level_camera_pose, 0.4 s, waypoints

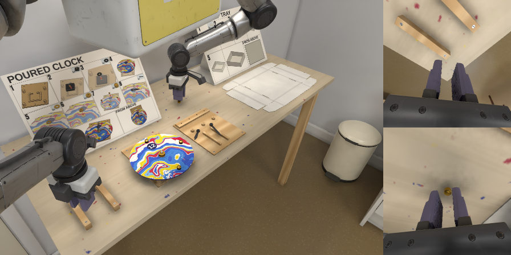R -42 587 936, 0 100 -1, -29 0 -96, 20. L -248 529 380, 0 100 0, 96 0 -29, 20. Base. Camera 624, 1 63 78, 100 -1 0
R489647484500600499471500404020 L438632345500600500596500471020 B500500500

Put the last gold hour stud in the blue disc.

R489652484500600500471500404020
